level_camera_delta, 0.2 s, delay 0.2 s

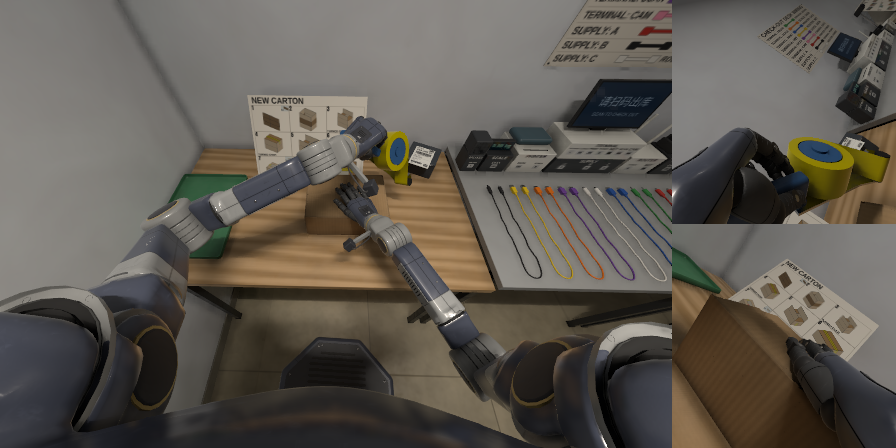R 47 617 443, -19 90 39, -38 -43 82, 28, tips 51 105 74, 27 144 96, 5 153 99, -18 147 95, -40 123 85. L 98 382 499, 22 77 60, -65 57 -50, 15, tips 22 -28 124, 22 -61 125, 5 -54 123, -12 -47 119, -21 -43 103. Base. Head 3 56. Camera 1435, 0 83 56, 100 0 0

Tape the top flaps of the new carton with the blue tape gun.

R502508499497500498499t499499502i500496505m500501501r500500500l500500500 L566482500513536534485t496460482i499518493m500510494r501506497l501502498 B500500500
